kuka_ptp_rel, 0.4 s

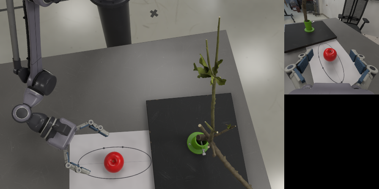R joints 35 58 152 67 90 85, 537 -110 116, 53 75 -39, 83 -55 8, 106. Camera 656 -8 998, -30 5 -95, 17 99 0

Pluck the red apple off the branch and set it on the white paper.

PTP_REL {A1 1.09, A2 -3.89, A3 -2.81, A4 0.00, A5 1.01, A6 -0.42}
